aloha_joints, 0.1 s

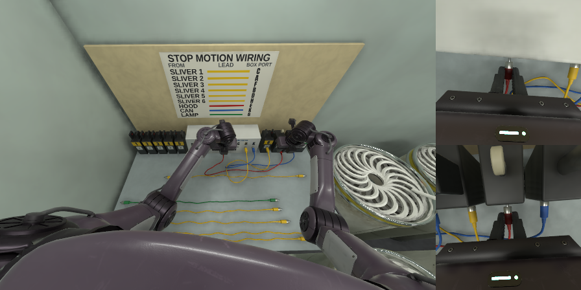R joints 31 5 8 70 -62 -83 41, 622 -233 67, 25 6 -97, 20 -98 -1, 13. L joints 23 -1 -20 82 -42 -92 72, 563 62 67, 26 6 -96, 19 -98 -1, 13. Torso joints 827. Base. Head 10 52. Camera 130 12 681, 60 11 -79, 17 -98 0
[0.406, -0.019, -0.344, 1.440, -0.731, -1.605, 1.260, 0.12, 0.537, 0.094, 0.141, 1.215, -1.074, -1.450, 0.718, 0.12, 0.827, 0.000, 0.000, 0.000, 0.175, 0.906]

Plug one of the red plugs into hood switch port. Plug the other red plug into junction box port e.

[0.407, -0.019, -0.345, 1.438, -0.731, -1.604, 1.260, 0.00, 0.546, 0.098, 0.131, 1.204, -1.063, -1.442, 0.717, 0.00, 0.827, 0.000, 0.000, -0.001, 0.175, 0.906]
